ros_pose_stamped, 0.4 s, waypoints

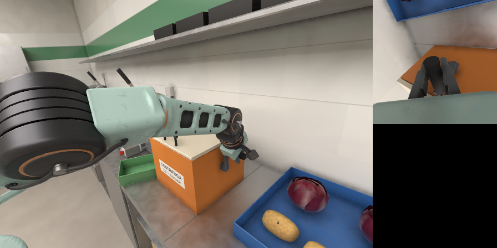R 799 -172 200, 51 12 -85, -86 0 -52, 22. Camera 324 -502 562, 56 75 -35, 78 -62 -10
pose: {position: {x: 0.7990, y: -0.1721, z: 0.1996}, orientation: {x: -0.691, y: 0.668, z: -0.149, w: 0.231}}
gripper: {position: 0.0215}

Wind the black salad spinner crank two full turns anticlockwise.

pose: {position: {x: 0.7981, y: -0.1722, z: 0.1999}, orientation: {x: -0.691, y: 0.669, z: -0.149, w: 0.230}}
gripper: {position: 0.0504}
